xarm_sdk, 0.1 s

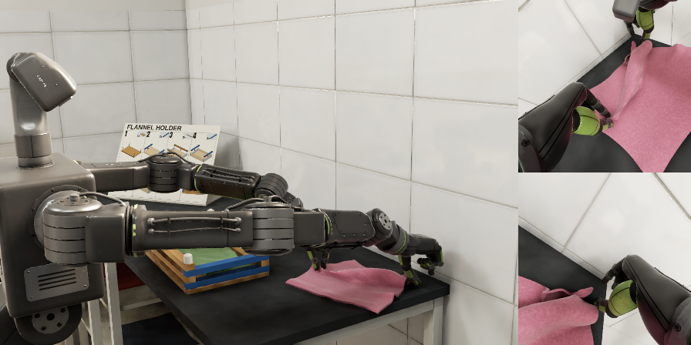R 789 -250 26, 34 0 -94, 94 0 34, 16, tips 15 25 124, 15 69 125, 6 43 73, -10 40 66, -21 39 59. L 641 -56 23, 1 -11 -99, -99 14 -2, 0, tips 14 -37 126, 16 -54 126, 7 -45 63, -10 -43 56, -22 -42 51. Base. Camera -138 -1168 549, 47 85 -21, 87 -49 -3
right.set_servo_cartesian([788.8, -249.7, 25.8, 160.0, -0.3, 89.9])
right.set_gripper_position(145)
right.move_thumb(15.0, 24.8, 124.0)
right.move_index(15.0, 69.2, 125.3)
right.move_middle(6.5, 43.0, 73.0)
right.move_ring(-9.9, 40.1, 65.6)
right.move_little(-21.3, 38.7, 59.2)
left.set_servo_cartesian([640.7, -56.0, 23.5, -178.6, -6.3, -98.1])
left.set_gripper_position(0)
left.move_thumb(14.5, -36.6, 125.8)
left.move_index(16.2, -53.6, 126.2)
left.move_middle(6.7, -45.1, 62.7)
left.move_ring(-10.1, -43.2, 55.9)
left.move_little(-21.9, -41.7, 51.0)
base.move(0.0, 0.0, 0.0)

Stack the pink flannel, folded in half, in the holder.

right.set_servo_cartesian([788.9, -249.9, 27.1, 160.0, -0.2, 89.9])
right.set_gripper_position(125)
right.move_thumb(15.0, 25.8, 124.1)
right.move_index(14.9, 68.0, 125.2)
right.move_middle(6.5, 43.2, 74.1)
right.move_ring(-9.9, 40.2, 66.4)
right.move_little(-21.0, 38.7, 59.3)
left.set_servo_cartesian([640.7, -55.9, 23.5, -178.6, -6.3, -98.1])
left.move_thumb(15.9, -53.9, 120.1)
left.move_index(18.3, -38.5, 120.9)
left.move_middle(6.7, -45.1, 62.6)
left.move_ring(-9.8, -43.6, 55.4)
left.move_little(-21.3, -40.9, 51.2)
